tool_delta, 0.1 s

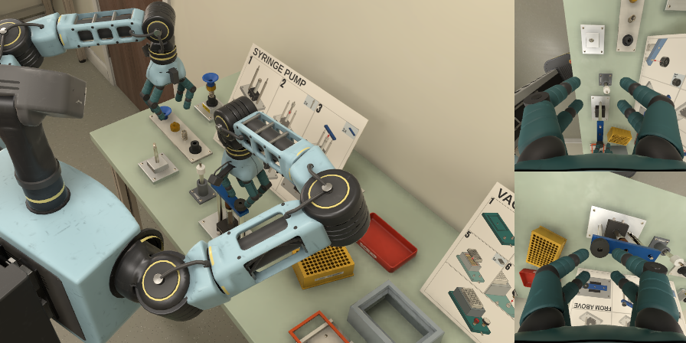R -23 886 835, 6 100 7, -77 0 64, 30, tips 19 -22 131, 19 23 131, -19 23 131, -19 -23 131. L -205 816 1051, -1 100 0, 80 0 60, 51, tips 19 34 131, 19 -34 131, -19 -34 131, -19 34 131. Base. Camera 1069, 0 70 71, 100 0 0

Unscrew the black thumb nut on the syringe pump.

R500500515500500500479t500504500i500494499m500494499r500506499 L500500500500500500501t500500500i500500500m500499500r500500500 B500500500
